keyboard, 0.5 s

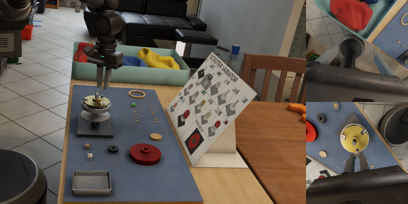R -111 459 1149, 0 100 0, -93 0 36, 15. L -319 299 1624, 0 100 0, 52 0 -85, 110. Base. Camera 623, 5 40 92, 99 -13 0

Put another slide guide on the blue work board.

R> d11 r19 s47 x2
